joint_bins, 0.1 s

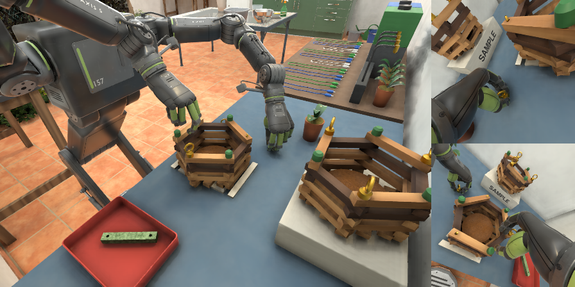R joints 137 15 -123 124 81 -60 108, 410 -26 162, 0 -2 -100, 100 0 0, 34, tips 15 23 124, 24 71 126, 7 72 126, -10 40 66, -21 39 60. L joints 90 46 -106 83 103 -38 -16, 573 191 15, -1 -1 -100, -68 73 0, 11, tips 15 -32 125, 24 -57 125, 6 -59 125, -10 -40 65, -21 -39 58. Torso joints 389. Base. Camera 758 -379 482, -45 64 -62, 83 56 -3

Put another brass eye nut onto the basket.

128 128 128 128 128 128 128 91 128 128 128 128 128 128 128 128 128 128 128 128 128 128 128 130 129 129 130 128 126 129 0 128 128 128 128 128 128 128 129 128 128 128 127 128 128 127 128 128 128 128
